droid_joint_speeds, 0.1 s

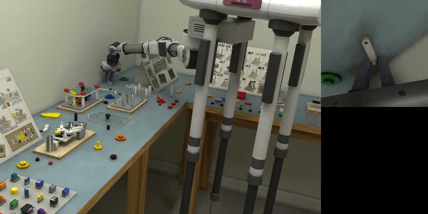R joints 42 85 -101 47 -99 59 -144, 962 -258 23, 35 -17 -92, 45 90 1, 19. Torso joints 676. Base. Camera -516 1405 661, 51 -79 -34, -82 -57 9

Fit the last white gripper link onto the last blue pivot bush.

[0.00, 0.00, 0.00, 0.00, 0.00, 0.00, 0.00, 1.00, 0.000, 0.000, 0.000, 0.00]
